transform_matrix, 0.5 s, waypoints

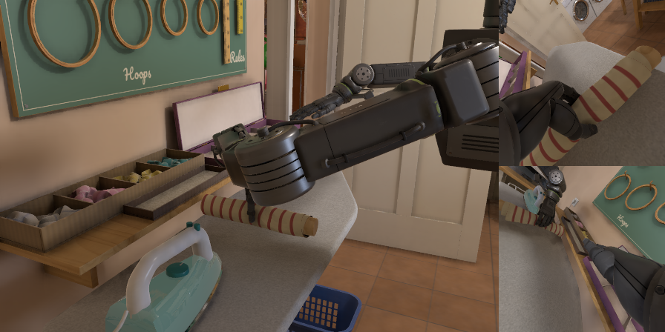R 482 -260 1083, 16 19 -97, 62 74 25, 25, tips 47 87 62, 23 121 81, 4 129 86, -15 121 82, -34 103 71. L 483 110 957, 1 10 -99, 0 99 10, 38, tips 15 -14 105, 18 -65 105, 3 -65 105, -11 -63 102, -23 -61 92. Base. Camera 37 911 1366, 48 -82 -30, -87 -50 0
right matrix: -0.767 0.620 0.165 0.482 0.641 0.743 0.192 -0.260 -0.003 0.253 -0.967 1.083; gripper: 0.025; thumb: 0.047 0.087 0.062; index: 0.023 0.121 0.081; middle: 0.004 0.129 0.086; ring: -0.015 0.121 0.082; little: -0.034 0.103 0.071
left matrix: -1.000 0.000 0.008 0.483 0.001 0.995 0.101 0.110 -0.008 0.101 -0.995 0.957; gripper: 0.038; thumb: 0.015 -0.014 0.105; index: 0.018 -0.065 0.105; middle: 0.003 -0.065 0.105; ring: -0.011 -0.063 0.102; little: -0.023 -0.061 0.092
base: 0.000 0.000 0.000

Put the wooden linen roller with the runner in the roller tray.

right matrix: -0.767 0.620 0.165 0.482 0.641 0.743 0.192 -0.260 -0.004 0.253 -0.967 1.083; index: 0.023 0.122 0.080; middle: 0.004 0.128 0.086
left matrix: -0.968 -0.252 0.004 0.499 -0.251 0.967 0.045 0.098 -0.015 0.043 -0.999 1.048; gripper: 0.024; thumb: 0.015 -0.048 0.094; index: 0.017 -0.047 0.102; middle: 0.003 -0.055 0.102; ring: -0.010 -0.059 0.102; little: -0.023 -0.059 0.092
